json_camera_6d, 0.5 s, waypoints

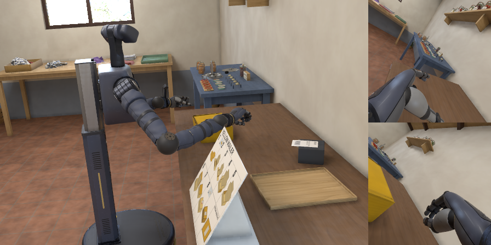R 302 -3 1926, 61 46 65, 28 -89 37, 3, tips 16 38 125, 21 56 126, 4 56 126, -12 56 122, -28 59 110. L 27 -130 2375, 97 17 16, 10 31 -94, 96, tips 15 12 123, 24 -106 124, 6 -106 125, -10 -40 66, -21 -39 59. Base. Camera 1517, -6 -95 -31
{"right": {"position": [0.302, -0.003, 1.926], "rotation": [-0.743, 0.044, 0.668, 0.280, -0.886, 0.370], "gripper": 0.003, "thumb": [0.016, 0.038, 0.125], "index": [0.021, 0.056, 0.126], "middle": [0.004, 0.056, 0.126], "ring": [-0.012, 0.056, 0.122], "little": [-0.028, 0.059, 0.110]}, "left": {"position": [0.027, -0.130, 2.375], "rotation": [0.211, -0.935, -0.284, 0.103, 0.311, -0.945], "gripper": 0.096, "thumb": [0.015, 0.012, 0.123], "index": [0.024, -0.106, 0.124], "middle": [0.006, -0.106, 0.125], "ring": [-0.010, -0.040, 0.066], "little": [-0.021, -0.039, 0.059]}, "base": [0.000, 0.000, 0.000]}

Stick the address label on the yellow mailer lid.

{"right": {"position": [0.372, -0.038, 1.886], "rotation": [-0.489, -0.089, 0.868, 0.249, -0.968, 0.041], "gripper": 0.003, "thumb": [0.015, 0.038, 0.125], "index": [0.021, 0.056, 0.126], "middle": [0.004, 0.057, 0.126], "ring": [-0.012, 0.057, 0.122], "little": [-0.028, 0.059, 0.110]}, "left": {"position": [0.026, -0.132, 2.382], "rotation": [0.211, -0.935, -0.284, 0.105, 0.310, -0.945], "gripper": 0.096, "thumb": [0.015, 0.013, 0.123], "index": [0.023, -0.105, 0.124], "middle": [0.006, -0.106, 0.125], "ring": [-0.010, -0.040, 0.066], "little": [-0.021, -0.039, 0.059]}, "base": [0.000, 0.000, 0.000]}
